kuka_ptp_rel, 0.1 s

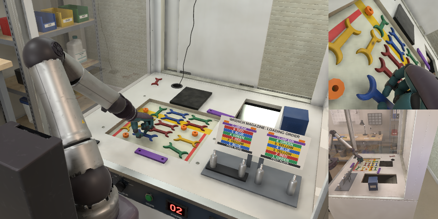R joints -63 37 -47 114 -27 13 55, 520 114 2, 1 -26 -97, 99 -10 3, 3, tips 18 34 106, 18 59 107, 7 45 63, -10 42 56, -22 42 51. Torso joints 605. Base. Camera -337 -417 693, 78 40 -49, 46 -89 1

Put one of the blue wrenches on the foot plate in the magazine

PTP_REL {A1 -0.06, A2 -0.13, A3 -0.04, A4 0.01, A5 0.00, A6 0.11, A7 -0.07}
GRIP(0.0)
